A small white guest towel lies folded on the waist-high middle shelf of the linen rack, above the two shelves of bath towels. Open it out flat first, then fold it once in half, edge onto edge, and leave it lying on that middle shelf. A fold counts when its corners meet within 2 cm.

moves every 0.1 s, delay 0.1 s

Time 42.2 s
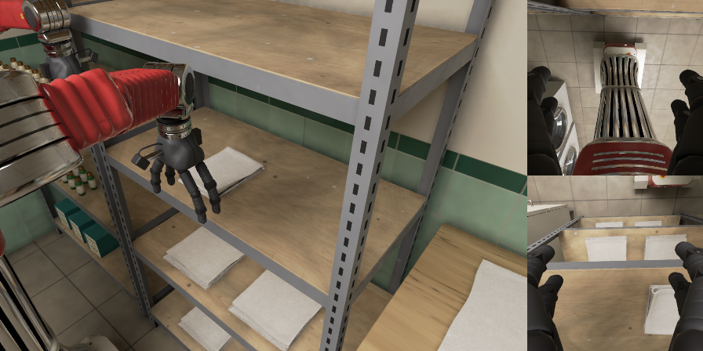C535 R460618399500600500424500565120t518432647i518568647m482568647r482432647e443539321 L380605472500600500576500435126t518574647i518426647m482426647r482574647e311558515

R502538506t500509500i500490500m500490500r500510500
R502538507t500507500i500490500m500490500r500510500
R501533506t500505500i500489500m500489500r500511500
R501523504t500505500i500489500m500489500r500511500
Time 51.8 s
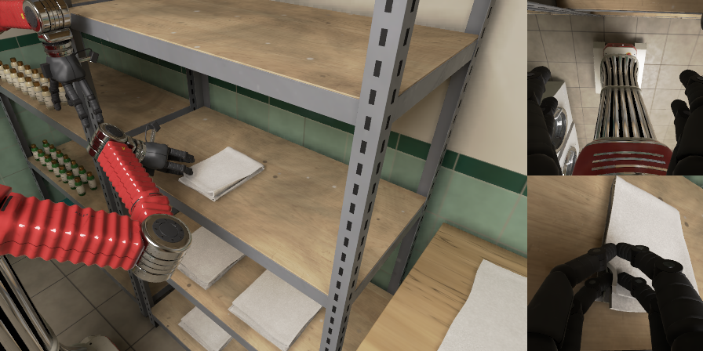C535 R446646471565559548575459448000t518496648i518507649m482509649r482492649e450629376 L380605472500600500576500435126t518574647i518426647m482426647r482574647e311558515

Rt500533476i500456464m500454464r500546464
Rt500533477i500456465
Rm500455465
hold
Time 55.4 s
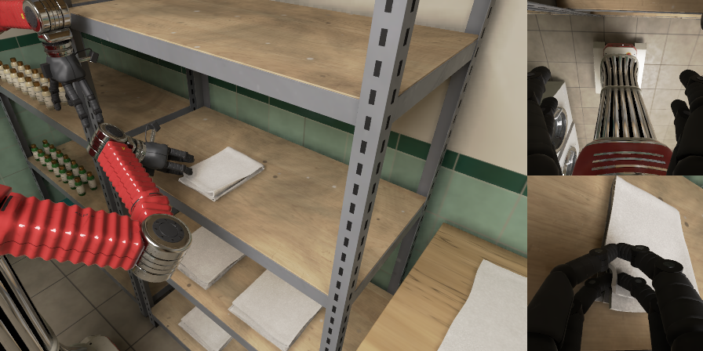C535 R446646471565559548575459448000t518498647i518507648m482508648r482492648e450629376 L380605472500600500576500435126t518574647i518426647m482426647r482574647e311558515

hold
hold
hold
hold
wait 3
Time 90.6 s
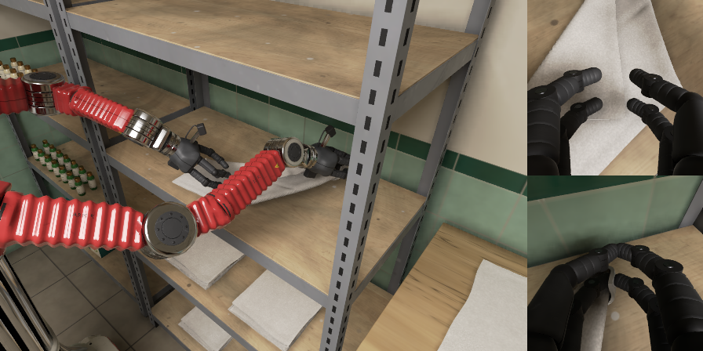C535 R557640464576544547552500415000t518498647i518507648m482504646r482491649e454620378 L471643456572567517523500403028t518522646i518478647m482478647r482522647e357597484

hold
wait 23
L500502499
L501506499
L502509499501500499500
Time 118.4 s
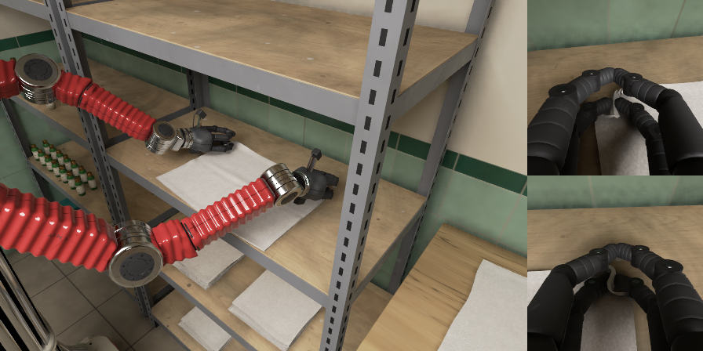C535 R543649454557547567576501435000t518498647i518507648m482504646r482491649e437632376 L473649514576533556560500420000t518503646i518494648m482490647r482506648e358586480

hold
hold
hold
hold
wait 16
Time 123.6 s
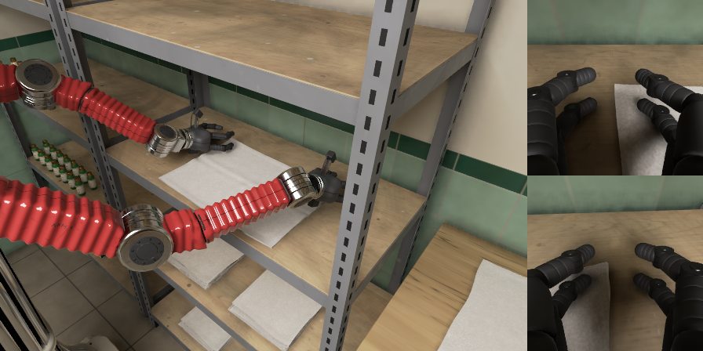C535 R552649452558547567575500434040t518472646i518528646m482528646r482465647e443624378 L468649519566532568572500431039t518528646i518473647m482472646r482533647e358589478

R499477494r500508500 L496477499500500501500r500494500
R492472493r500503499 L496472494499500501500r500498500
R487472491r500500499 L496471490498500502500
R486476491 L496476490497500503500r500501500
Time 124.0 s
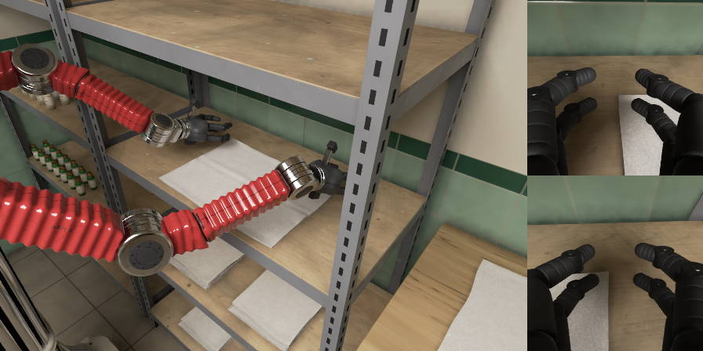C535 R550640450558547566575500434040t518472646i518528646m482528646r482473647e443625376 L466640518565534568572500431039t518528646i518473647m482472646r482527647e357581483

R491485494r500499500 L498485494
L499494497
R499499500
hold
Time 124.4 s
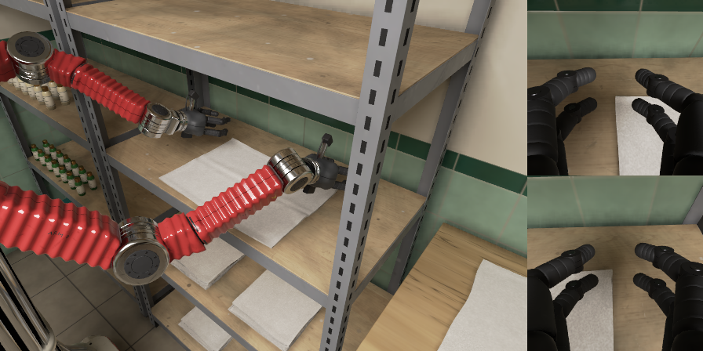C535 R547636448558547566575500434040t518472646i518528646m482528646r482472646e442628374 L466635516564537567572500431039t518528646i518473647m482472646r482528647e356575485

R498498498t500501500i500499500m500499500r500501500 L498498499t500499500i500502500m500501500r500498500
R493498493t500504500i500495500m500496500r500505500 L494499493499498501500t500495500i500505500m500504500r500494500
R486500486499500501500 L490499485498495501500
R477501478498500502500t500504500i500495500m500496500r500505500 L483500475497493502500t500496500i500504500m500504500
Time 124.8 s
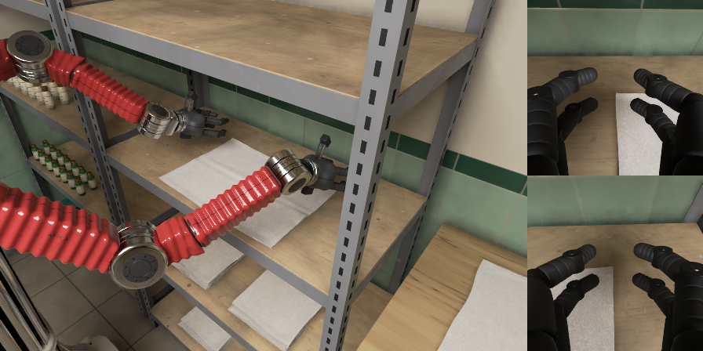C535 R545636446558547566575500434035t518475646i518526646m482526646r482475646e441629373 L464636514562538568574500433034t518525646i518475647m482474646r482525647e356574485

R470500472498499502500i500496499m500496499r500504499 L478501468496491503500t500498499i500504499m500503499r500495498
R467501470498499502500t500512496i500483494m500483494r500517494 L476501466496490503500t500491497i500513496m500513496r500486495e505490492
R467502468498500502500t500501500i500499500m500499500r500500501 L475501464497490503500t500499500i500500501m500502500r500501500
R468503469498500503500t500505499i500492498m500493499r500508498 L475502465497494503500t500497500i500504500m500504500r500497500
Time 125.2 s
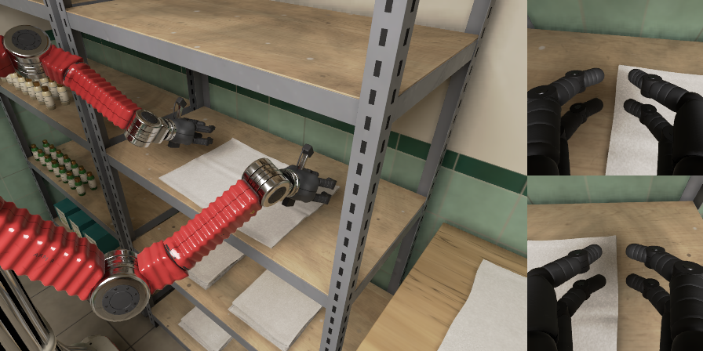C535 R533637434557551565575500434017t518483644i518515644m482516643r482485644e434638362 L455637501552544573582500443019t518518645i518484645m482482644r482515644e357570483

R468504469498499503500t500495502i500508503m500507503r500492503 L473504466496499503500t500504502i500494502m500495503r500507503
R468505469498499502500 L472505467496504503500t500503501
R468507469498500501500 L471507467497508502500m500497501
R468508469498500502500t500498501 L471508466497510502500
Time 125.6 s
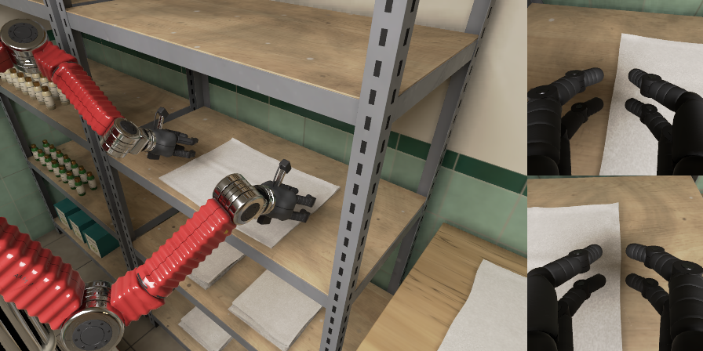C535 R519639421555555563576500435025t518479646i518520646m482520646r482480646e425646350 L443639486551550570581500441026t518521646i518480646m482479647r482520647e356567484

R470508471 L472507468497510503500r500501500
R475506476499500501500 L478506474498508502500
R482504483499500501500 L485504482498506501500
R492501491 L492502491
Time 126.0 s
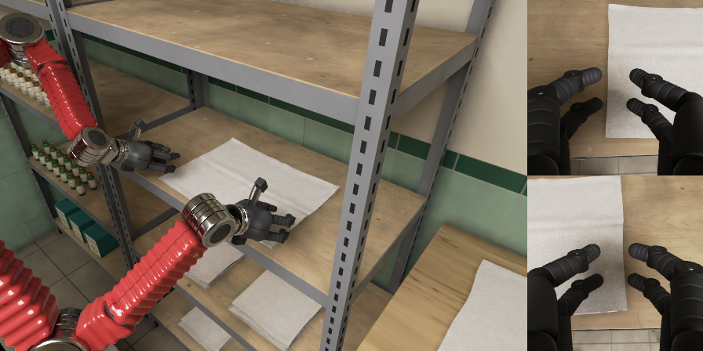C535 R507643409554557562575500434028t518478647i518522646m482521646r482478647e414651339 L432643473558554561572500431028t518522647i518479647m482478647r482521647e353565488

R498500497
hold
hold
R499502499 L499502499
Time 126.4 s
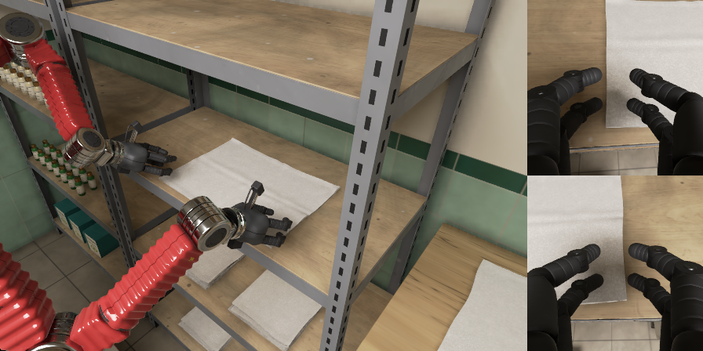C535 R506643408554557562575500434028t518478647i518522646m482521646r482478647e412651338 L431643472559555559571500430028t518522647i518479647m482478647r482522647e353564489

R499506499 L499506498
R499510498500499500500 L499510498501500500500
R499513498 L498512499
R499512498 L498511499
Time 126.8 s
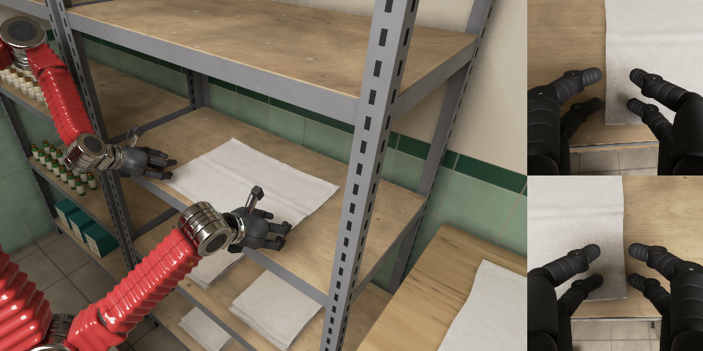C535 R506647407553557562576500435028t518478647i518522646m482521646r482478647e411652337 L431647472559554560571500430028t518522647i518479647m482478647r482522647e353567488

R499508500 L499508499
R499505500 L500505500
R499504499 L500503500
Lr500501500
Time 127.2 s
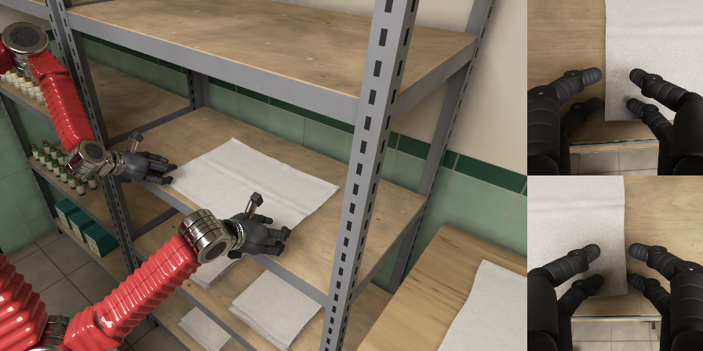C535 R505650407554557563576500435028t518478647i518522646m482521646r482479646e409653337 L431650471559554560571500430028t518522647i518479647m482478647r482521647e354570487

R500504500499500501500r500498501
L499502500
Le502498497
Re500499496
Rr500497501 Lr500501500
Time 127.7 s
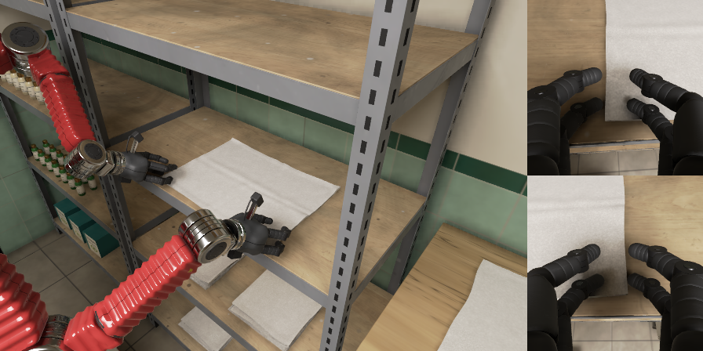C535 R505650407553557563576500435028t518478647i518522646m482521646r482479646e409652337 L431650472559554560571500430028t518522647i518479647m482479646r482522646e354569487

Lr500501501
Rt500502500i500499500m500499500r500500501 Lt500498500i500502500m500501500r500500501
R499504500t500506500i500495501m500496501r500503501 L501502498500501502500t500495500i500505500m500505500r500496500
R498504501i500495501r500504501 L502502498
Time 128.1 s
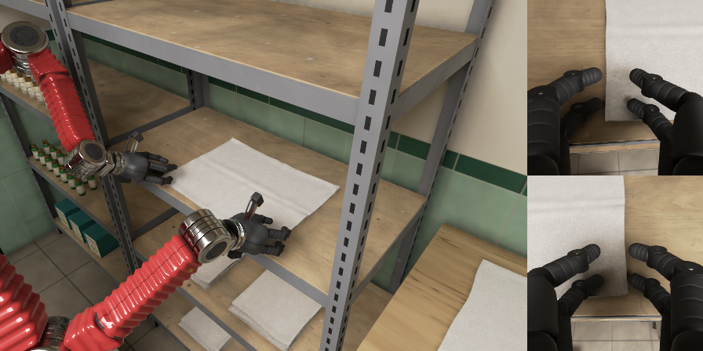C535 R505650407553557563576500435028t518478647i518522646m482521646r482479646e409652336 L431650472559554560571500430027t518522647i518479647m482479646r482522646e354569487

R497504502498501500500t500506500i500495500m500495500r500504500 L502502497t500495500i500505500m500505500r500496500
R497504502t500506500i500493500m500494500r500504501 L501502497t500495500i500505500m500505500r500496500
R498504502t500505500i500493500m500494500r500504501 L502502497t500495500i500505500m500505500r500497501
R498504501t500506500i500494500m500494500r500504501 L502502497t500495500i500505500m500505500r500496501
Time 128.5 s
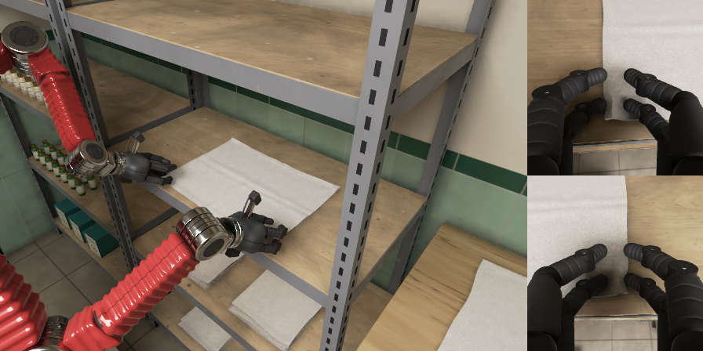C535 R504650408554557562575500434014t518486647i518516647m482516647r482484646e409653337 L432650471559554559571500429015t518515647i518485647m482484647r482517646e355569486

R498504501t500505499i500493499m500494499r500504500 L502502497t500495500i500505500m500505500r500496501
R498504502t500505500i500493499m500494499r500505500 L502502497t500495500i500505500m500505500r500496500
R498504501t500505500m500493499r500505500 Lt500495500i500505500m500505500r500496500
Rt500504500i500495500m500493499 Lt500495500i500505500m500506500r500496501
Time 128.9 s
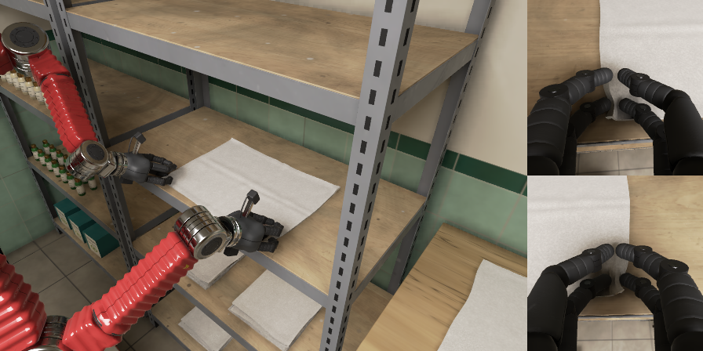C535 R503649409554557561575499434000t518492646i518508647m482513647r482488646e408653337 L433650470559554559571500429003t518509647i518490647m482489647r482512646e355569486

Rt500506500i500494500m500499499r500505500 L500502499t500495500i500505500m500507499r500496500
R500504500t500506499i500493499r500505500 Lt500495500i500506500m500508499r500495500
Rt500505498i500492497m500492497r500506498 Lt500494499i500507499m500508498r500494499
Rt500515492i500478488m500476490r500519491 Lt500497499i500505498m500505498r500497499
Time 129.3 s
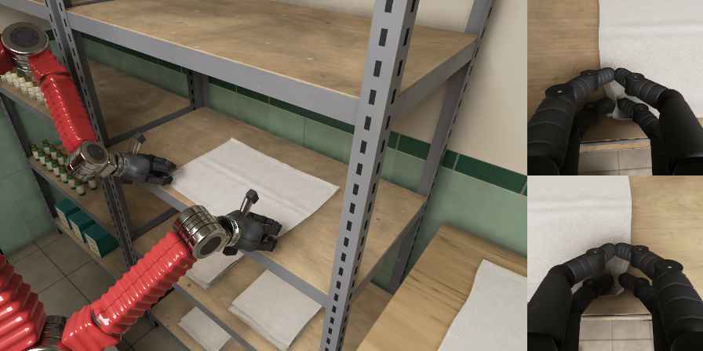C535 R503649409554557562575499434000t518495648i518507649m482511647r482491647e408653337 L433650469559554560571500429000t518505648i518493648m482491648r482511647e355569485

Rt500525484i500464475m500463478r500532479 Lt500489494i500517491m500517492r500485493
Rt500532477i500456464m500455467r500541469 Lt500478488i500531481m500531482r500471484
Rt500531478i500456465 Lt500469480i500542468m500543469r500459472
R500504500 Lt500468478i500544465m500544466r500457469
Rt500530479m500457468r500541470
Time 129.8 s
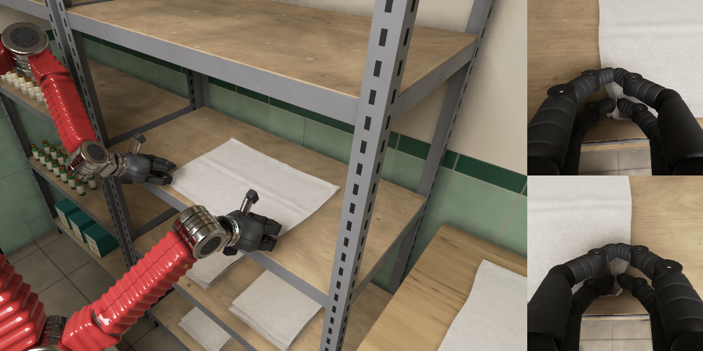C535 R503649409554558561575499434000t518497646i518506648m482508647r482492646e408653337 L433650469559554559571501429000t518503647i518494648m482493647r482509647e355569485

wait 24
R501500501500500501500 L501498501499500501500
R502495503 L503493503
R504487505501499500500 L505486505
R505480506502499499500 L506479506
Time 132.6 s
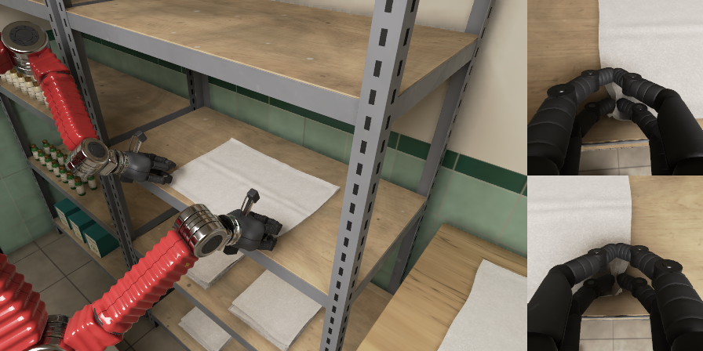C535 R504649409553558561575500434000t518497646i518506648m482508647r482492646e409653338 L433649470559556559571500429000t518503647i518494648m482493647r482509646e355568486

R508477509 L508476508501499499500
R511476513501500499500 L511476512501497498500
R514476516 L514477516501497498500
R515476517501500499500 L516476517502497498500
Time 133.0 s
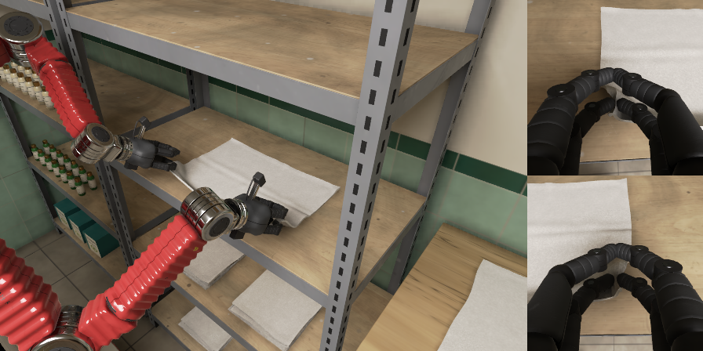C535 R507640414554556563576501435000t518497646i518506648m482508647r482492646e416650341 L437640474558554561572500431000t518503647i518494648m482493647r482509646e354563487

R516477518 L516476518503496498500
R516479519501500499500 L516479518502496498500
R518483521501500499500 L518483520502496498500
R520487523501500499500 L520487523503496498500e505500493
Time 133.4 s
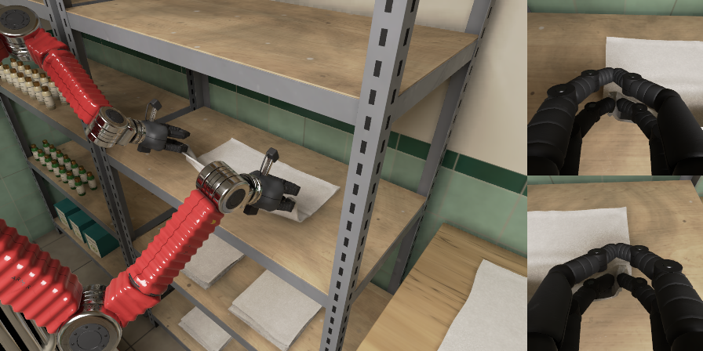C535 R514630422554555564576501435000t518497646i518506648m482508647r482492646e426645349 L444630482556551565576500435000t518503647i518494648m482493647r482509646e354560486

R520491523501500499500 L521491523503497498500e506502492
R520493523501500498500 L521493523503498498500
R519499523 L519500522502500498500
R519505524502500499500 L519506522502503498500
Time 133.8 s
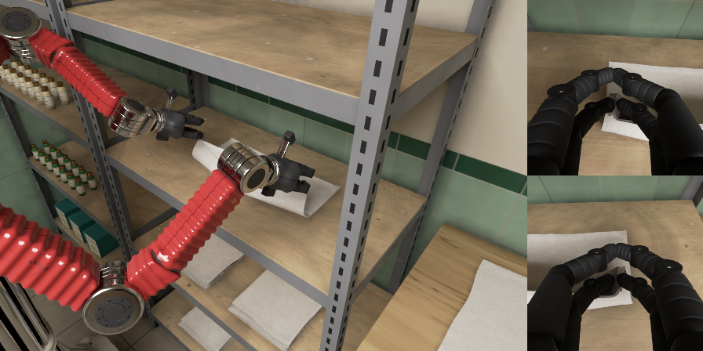C535 R524627433555553564576500435000t518497646i518506648m482508647r482492646e433640358 L454626493554547570579501439000t518503647i518494648m482493647r482509646e356561483

R520510523 L519511523503504497500
R519513521501501499500 L518513522503505497500
R517516520501501498500 L517517520503506498500
R516519519502500498500 L516520518502506498500
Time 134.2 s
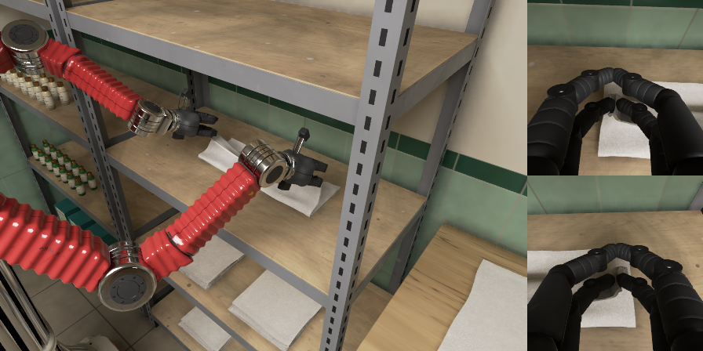C535 R533631443555552565576501435000t518497646i518506648m482508647r482492646e436636367 L463630503559542569576500435000t518503647i518494648m482493647r482509646e357568483

R515521517 L514521516502506498500
R513521515501500499500 L513521514502506498500
R509520512501500499500 L510520512501505498500
R507518508501501498500 L507519509501504498500
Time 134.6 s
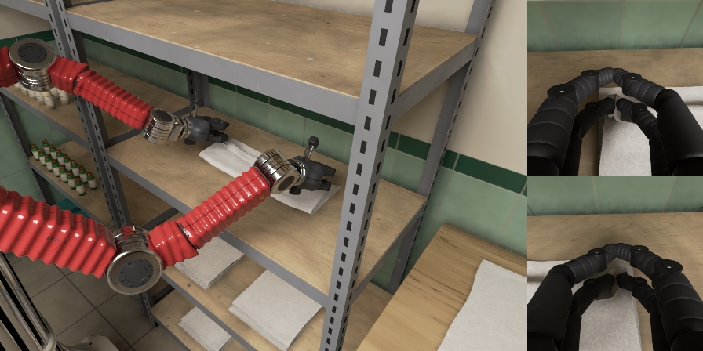C535 R540640451556550566576500435000t518497646i518506648m482508647r482492646e438633373 L470640511566539565570501429000t518503647i518494648m482493647r482509646e358579481

R505514505501501498500 L505514505
R503510503501500499500 L503510503
R501504502 L501504502501501500500
hold
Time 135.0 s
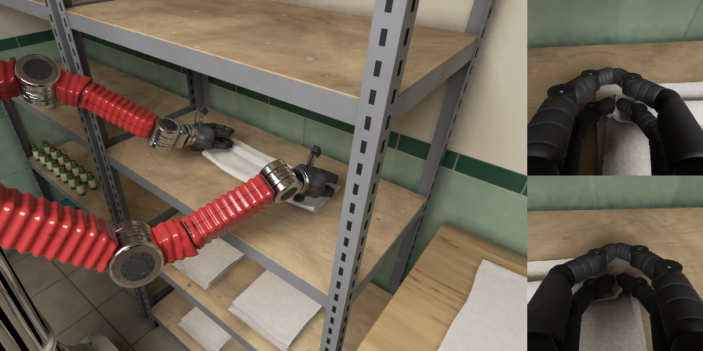C535 R542647454557548567576500435000t518497646i518506648m482508647r482492646e438632376 L472647514568537563568500426000t518503647i518494648m482493647r482509646e359587477

R499500500
L500499499
hold
hold
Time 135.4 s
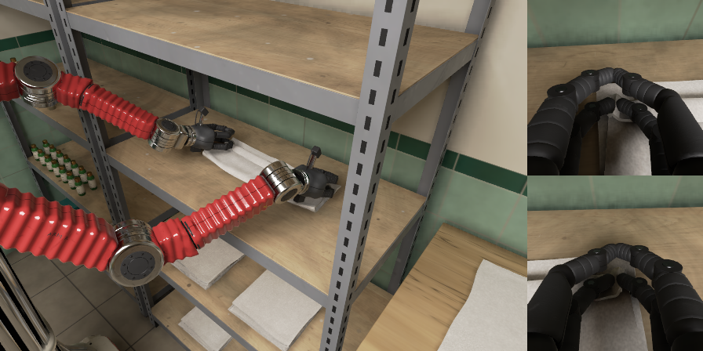C535 R542648455557548567576500435000t518497646i518506648m482508647r482492646e438632376 L473647514569537563567501426000t518503647i518494648m482493647r482509646e359587477

hold
hold
hold
hold
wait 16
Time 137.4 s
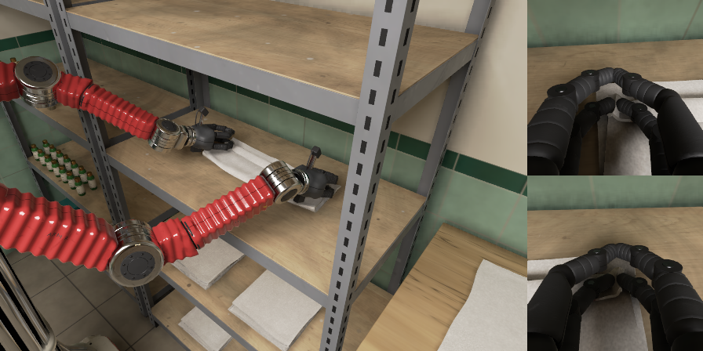C535 R542648454557548567576500435000t518497646i518506648m482508647r482492646e438632376 L473647514569537562567501426000t518503647i518494648m482493647r482509646e359587477

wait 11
R499499499t500527481i500459469m500460471r500538473 Lt500472481i500541469m500540470r500461473
R498499498t500512491i500477484m500477486r500522487 L499499498t500488491i500524484m500523485r500477486
R498499497t500491498i500503496m500501497r500498498 L498499498t500509498i500498496m500498496r500501497
Rt500483500i500515499m500512499r500487500 L498498498t500518500i500485499m500486499r500512500
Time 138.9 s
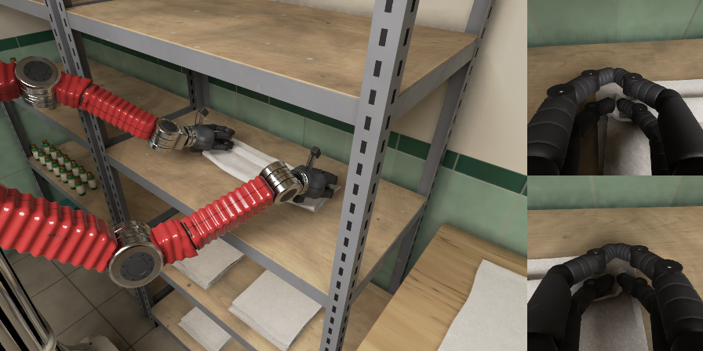C535 R542648454557548567576500435000t518495646i518505647m482509647r482492646e437632375 L472647514569537562567501426000t518504646i518494647m482493647r482509646e359587477

R499498498i500516501m500514500r500486501 Lm500485500r500514501
Rm500514501r500485502 L499497499m500486501r500514502
R499497500m500506501r500488502 Lm500495501r500510501
R500495500m500500501 L499496499
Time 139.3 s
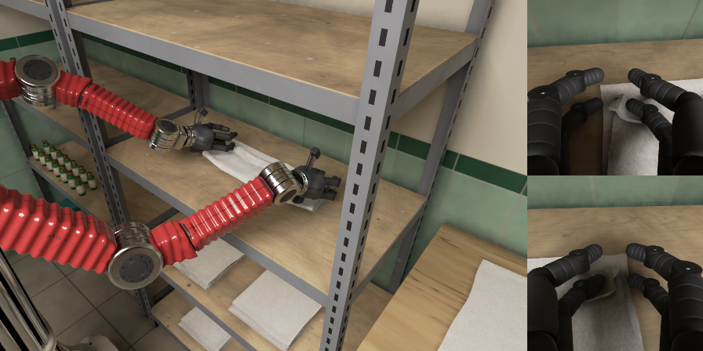C535 R542648454557548567576500435024t518480646i518520646m482522646r482479646e437633375 L472647513569537562567501426025t518521647i518480646m482478646r482522646e359586478

R500494500m500498500 L499494499m500502500
R500491499 L500491500r500499500
R499487499r500499500 L500488500m500501500r500496500
R499484499r500503500 L499485499
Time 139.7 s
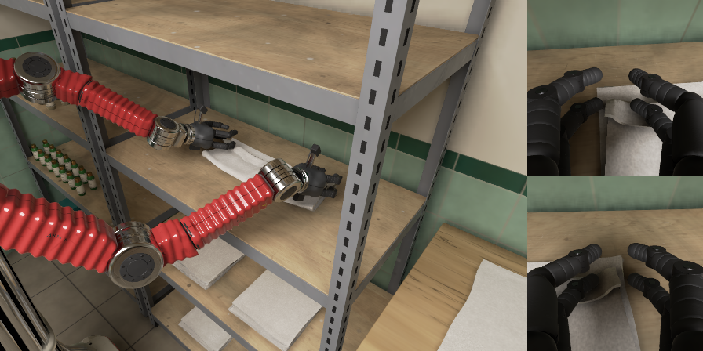C535 R542645454557548567576500435026t518479646i518521647m482521647r482473647e437632375 L472645513569537562567501426026t518521647i518479647m482479646r482525647e359585479

R500481499r500505499 L499481499r500497500
R499479499 L499479499
R498479498 L498479498
R497481497r500502500 L497481497e498482504
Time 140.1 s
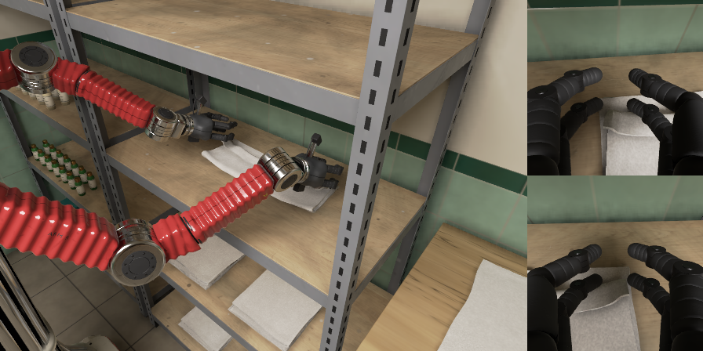C535 R542638454557548567576500435026t518479646i518521647m482521646r482477646e439631375 L472637513569537562567501426026t518521647i518479647m482479647r482522647e358579481

R498488497 L498488497
hold
hold
hold
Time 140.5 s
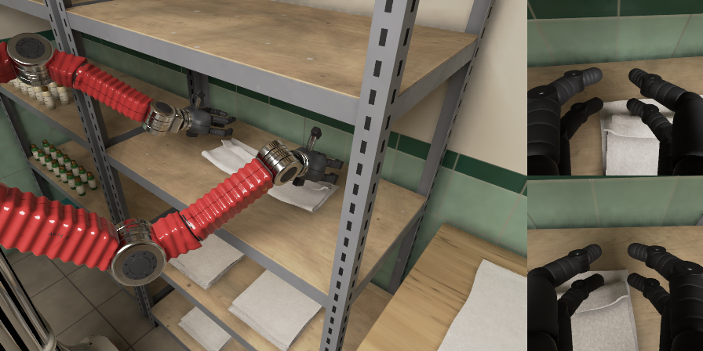C535 R541634453557548567576500435026t518479646i518521647m482521646r482479646e439630375 L471633512569537562567501426026t518521647i518479647m482479647r482521647e358575482

R497502496501500500500t500501500i500498500m500499500r500501500 L496503497500499499500t500498500i500502500m500502500r500498500
R494507492501500499500t500504500i500495500m500495500r500505500 L492509493499498499500t500495500i500505500m500505500r500495500
R491514488502500498500 L488515489499497500500t500495500
R489517486t500504500i500495500m500495500r500505500 L486518488500497500500t500495500i500505500m500505500r500495500
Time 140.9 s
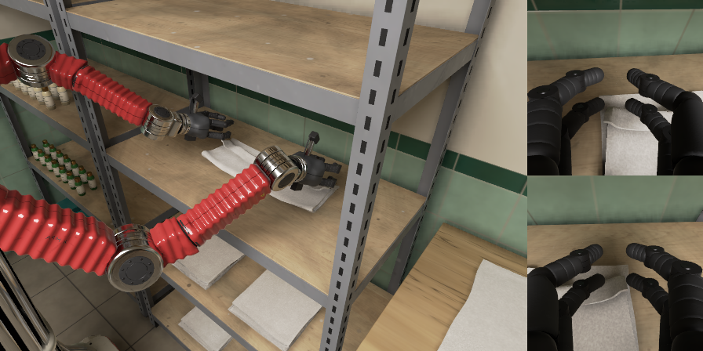C535 R540636451558546567576500435021t518481646i518518647m482519646r482481647e438632373 L469636511568537563568500427021t518518647i518482647m482482647r482519647e357575482

R490519487502500499500t500504500i500495500m500495500r500505500 L488520489500498500500t500495500i500505500m500505500r500495500
R494516492t500504500i500495500m500495500r500505500 L493517493500498500500t500495500i500505500m500505500r500495500
R498514498t500504500i500495500m500495500r500505500 L498514498t500495500i500505500m500505500r500495500
R502510502t500504500i500495500m500495500r500505500 L502510503500501500500t500495500i500505500m500505500r500495500
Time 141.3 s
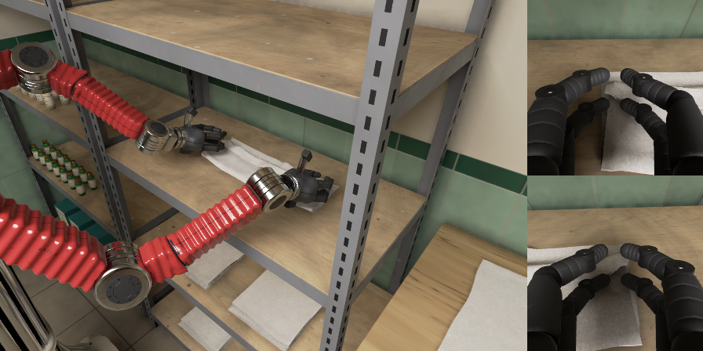C535 R536645447558544568576501435010t518486646i518513647m482513647r482487647e433639368 L465645507566537566571500429009t518512647i518487647m482487647r482513647e357580482

R505504507t500504500i500495500m500495500r500505500 L505504507t500495500i500505500m500505500r500495500
R508500510t500504500i500495500m500495500r500505500 L507500510500502500500t500495500i500505500m500505500r500495500
R509498511t500504500i500495500m500495500r500505500 L509498511500502500500t500495500i500505500m500505500r500495500
R509497511t500504500i500495500m500495500r500505500 L510497511500502500500t500495500i500506500m500505500r500495500
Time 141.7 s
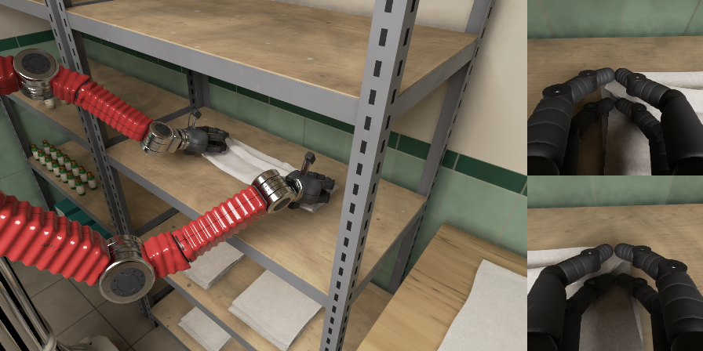C535 R540647450558544568576501435000t518491646i518507647m482508647r482492647e434637371 L468647511567537564569500428000t518506647i518492647m482493647r482508647e358583481

R509496511t500504500i500494500m500494500r500506500 L510496510500503500500t500494499i500507499m500506499r500494499
R509495511t500505500i500494499m500493499r500507499 L509494510500504500500t500495499i500508499m500507499r500493499
R509493510t500506500 L508494510500504500500t500490495i500515493m500513494r500487494
R508493510t500507499 L508494510500503500500t500479488i500530482m500528483r500472483
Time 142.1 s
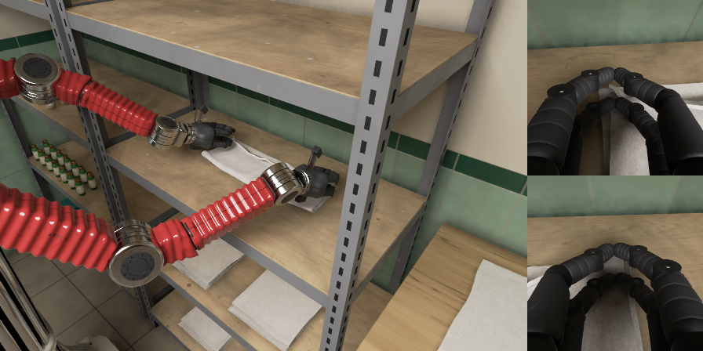C535 R544646455558544568576501435000t518493648i518506648m482506648r482494649e437632376 L473646516570537561566500425000t518505648i518493649m482494648r482506648e358586479

R507494508t500510495i500484493m500484493r500516493 L507494508500503500500t500469479i500542468m500541469r500459469
R505495505t500520488i500469482m500469482r500531482 L504495506t500467477i500545464m500543465r500457465
R502496502t500501498i500498498m500498498r500502498 L501496503r500457466
Rt500500499i500500498m500500498r500500498 Lt500502500i500501499m500500499r500500499
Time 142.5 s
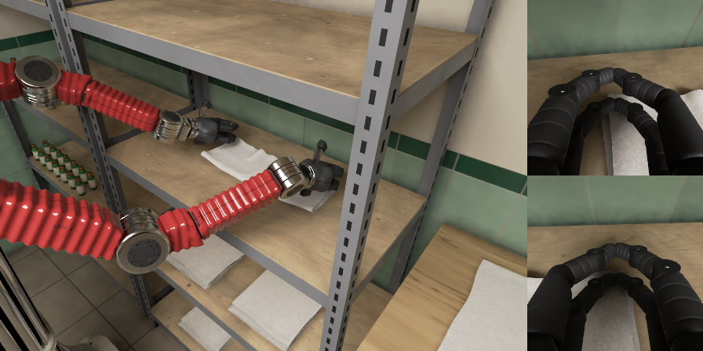C535 R547644459558544568576501435000t518495647i518505648m482505648r482495648e440627380 L475645519572538559563500423000t518503647i518494648m482496647r482505647e359587478

Rt500500499 Lm500499500r500501500
Rt500503498i500496497m500496497r500504497 Lt500503499i500500498m500499499
Rt500505498i500493497m500493497r500507497 Lt500498498i500504497m500503498r500496498
Lt500496498i500506497m500506497r500494497
R499498499t500503499i500494498m500495498r500505498 Lt500497498m500505497r500495497
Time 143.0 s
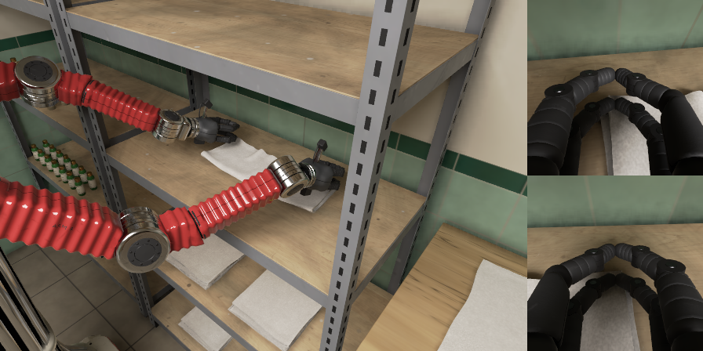C535 R547644459558544568576501435000t518495647i518507647m482506647r482494647e440627380 L476644519572538559563500423000t518506646i518493647m482493647r482506647e359587478

R499495498t500495500i500502499m500503499r500497499 L498495499500499500500t500505499i500497499m500497499r500503499
R499492496499501500500t500485500i500513500m500514500r500486500 L497491498500497500500t500515500i500486500m500486500r500514500
R498488493t500481500i500518500m500518500r500481500 L495487497499494501500t500519500i500481500m500481500r500519500
R496486491499500500500t500486500i500516500r500484500 L493486495499493501500
R496486490499500501500 L491485494499494501500t500506500i500492500m500492500r500509500
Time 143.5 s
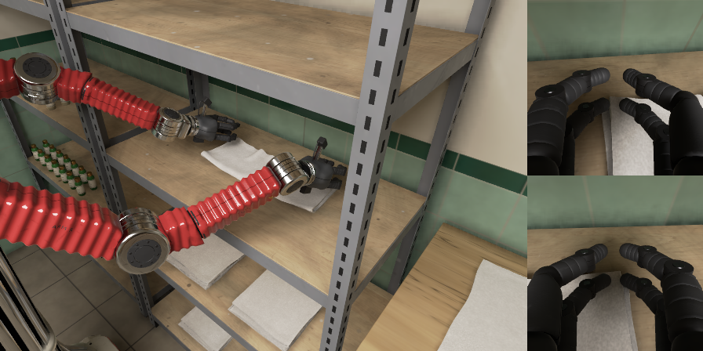C535 R547642457559545567575500434019t518482647i518516647m482516647r482484647e440628379 L474642519569538562567500426020t518519646i518483647m482483646r482516646e359585478

R495488490499500501500i500503500r500497500 L491488493499495501500r500503500
R496491492 L493491495500496501500
R498494494t500501500r500501500 L495494496500497501500
Rm500499500 Lt500499500i500501500m500501500r500499500
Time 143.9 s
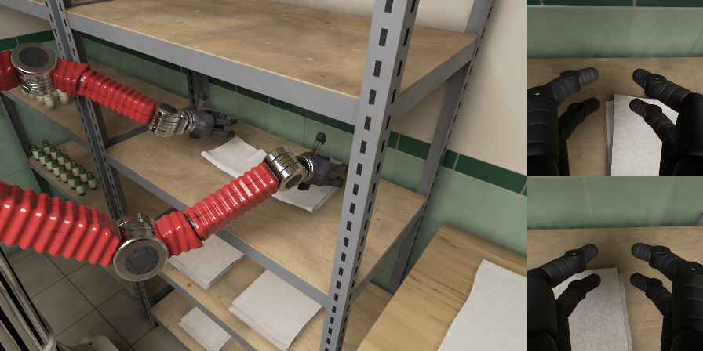C535 R545637454558546567575500434034t518475647i518525647m482524647r482475647e440629376 L471637517563540566572500431034t518525646i518475647m482476646r482525646e359579480

R499498499
hold
hold
R498501502t500501500i500498500m500499500 L502502498500502499500i500501500
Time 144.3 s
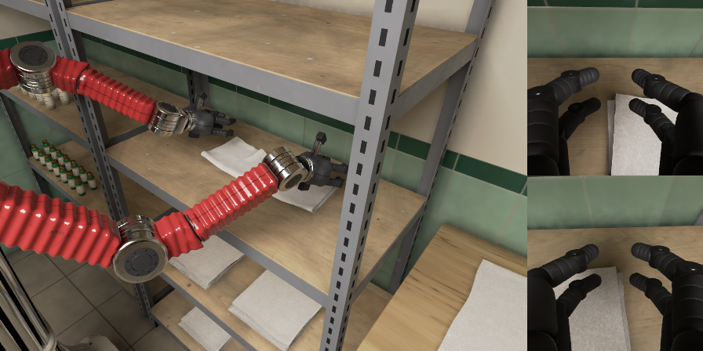C535 R545637453558546567575500434032t518476647i518525647m482524647r482476646e440629376 L470637516562540567573500432032t518524646i518476647m482476646r482524646e359579480

R497505505t500505500i500495500m500495500r500504500 L505506498500505499500t500496500i500505500m500504500r500496500
R496510509499500501500i500494500r500505500 L509510498501508499500
R495513511t500505500i500494500m500495500 L512512498501510498500t500496500i500505500m500504500r500495500
R495514511t500505500i500494500m500495500r500505500 L511514497501510499500t500496500i500505500m500504500r500495500
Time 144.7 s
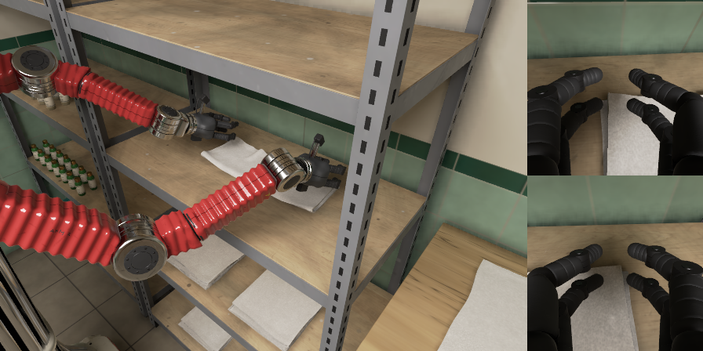C535 R544640456558547566575500434023t518481647i518520647m482520647r482479646e439629377 L474640516568539562567500426025t518520646i518480647m482479646r482521646e359581479

R495513509m500496500r500505500 L508513498501509499500t500496500i500504500m500504500r500496500
R496511505t500503499i500495498m500496499r500504499 L505511498501506499500t500496500i500503500m500504500r500496500
R497509503t500510496i500485494m500485494r500514495 L503510499t500493498i500511496m500511497r500489497
R499507501t500500501i500501500m500499500r500501500 L501506499500501500500t500500501i500501500m500501500r500499500
